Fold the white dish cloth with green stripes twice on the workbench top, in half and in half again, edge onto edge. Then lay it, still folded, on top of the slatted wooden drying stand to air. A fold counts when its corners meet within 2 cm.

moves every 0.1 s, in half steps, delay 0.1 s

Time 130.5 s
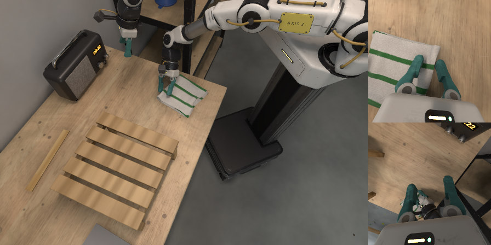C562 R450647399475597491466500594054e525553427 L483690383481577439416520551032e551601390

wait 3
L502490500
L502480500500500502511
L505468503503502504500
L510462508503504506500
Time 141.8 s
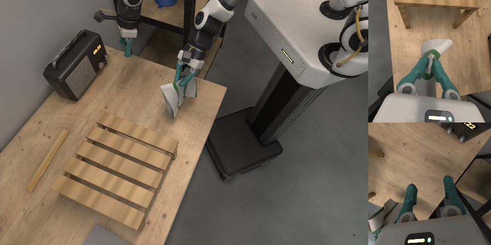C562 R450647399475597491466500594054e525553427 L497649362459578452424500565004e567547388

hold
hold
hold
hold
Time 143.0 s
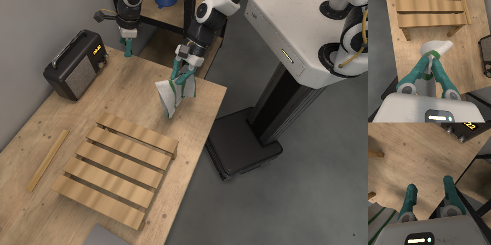C562 R450647399475597491466500594054e525553427 L494631352454577455430499571004e575535375

L478420427496512503500
L474444415496510503500
L469466404498510502500
L468484394498510502500
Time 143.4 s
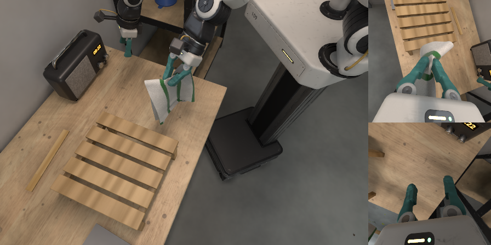C562 R451647399475597491466500594054e525553427 L489618336449575458436500577004e578532365

L466492388498508502500
L468498386498508502500e468524439
L468498388498508502500e472528430
L466498388498508502500e476534417
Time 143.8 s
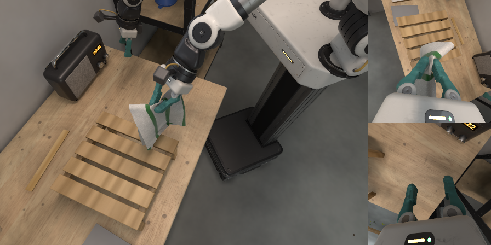C562 R450647399475597491466500594054e525553427 L482616313447575460440500580004e572536352

L466500388498508502500e482542404
L467502392500508502500e489550398
L468506398500508502500e493560398
L470510406501506504500e493568408
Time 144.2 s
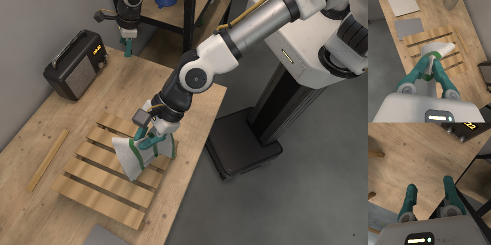C562 R450647399475597491466500594054e525553427 L474617291444574463445500583004e570545333

L472514416499504504500e491574422
L473524446498504502500e486570446
L474534479
L471544518
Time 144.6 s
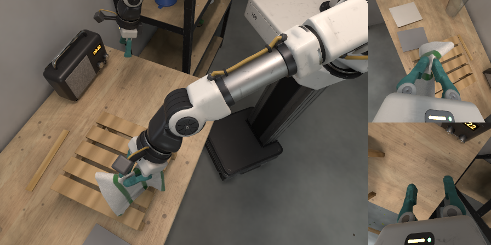C562 R451647398475597491466500594054e525553427 L469621276442574464447500585004e568558321

L468552545
L467556561
L467558563
L469558561
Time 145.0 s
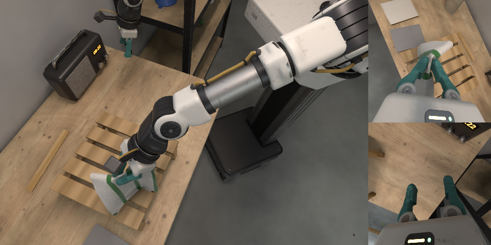C562 R451647399475597491466500594054e525553427 L462631283442573464448500585004e561564326

L469558561
L469558561
L470556559
L472552556
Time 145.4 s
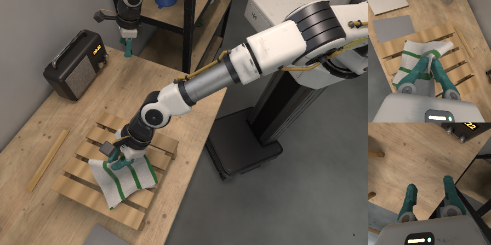C562 R451647399475597491466500594054e525553427 L455643295442573464448500585004e553573332

L475548552e472554536
L478542545e478552535
L482538542
L488528531
